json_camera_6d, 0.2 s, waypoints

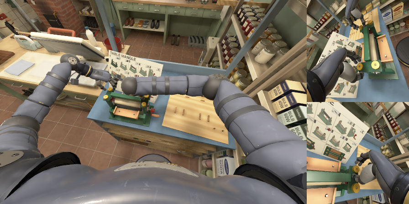R -42 -40 639, 0 52 85, 56 -71 43, 36, tips 15 21 124, 24 72 126, 7 72 125, -10 41 64, -22 40 57. L -268 -83 664, 0 53 85, -98 17 -10, 36, tips 14 -21 124, 24 -72 126, 7 -73 125, -10 -41 63, -22 -39 57. Base. Camera 747, 0 -52 -85
{"right": {"position": [-0.042, -0.040, 0.639], "rotation": [-0.828, -0.477, 0.293, 0.560, -0.705, 0.434], "gripper": 0.036, "thumb": [0.015, 0.021, 0.124], "index": [0.024, 0.072, 0.126], "middle": [0.007, 0.072, 0.125], "ring": [-0.010, 0.041, 0.064], "little": [-0.022, 0.040, 0.057]}, "left": {"position": [-0.268, -0.083, 0.664], "rotation": [0.194, 0.834, -0.516, -0.981, 0.167, -0.098], "gripper": 0.036, "thumb": [0.014, -0.021, 0.124], "index": [0.024, -0.072, 0.126], "middle": [0.007, -0.073, 0.125], "ring": [-0.010, -0.041, 0.063], "little": [-0.022, -0.039, 0.057]}, "base": [0.000, 0.000, 0.000]}

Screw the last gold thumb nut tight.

{"right": {"position": [-0.041, -0.040, 0.638], "rotation": [-0.942, -0.286, 0.177, 0.336, -0.802, 0.493], "gripper": 0.036, "thumb": [0.015, 0.021, 0.124], "index": [0.023, 0.072, 0.126], "middle": [0.006, 0.073, 0.125], "ring": [-0.010, 0.041, 0.066], "little": [-0.021, 0.040, 0.058]}, "left": {"position": [-0.268, -0.083, 0.663], "rotation": [0.485, 0.743, -0.461, -0.875, 0.411, -0.257], "gripper": 0.036, "thumb": [0.015, -0.021, 0.124], "index": [0.024, -0.073, 0.126], "middle": [0.006, -0.072, 0.125], "ring": [-0.010, -0.041, 0.065], "little": [-0.021, -0.040, 0.058]}, "base": [0.000, 0.000, 0.000]}
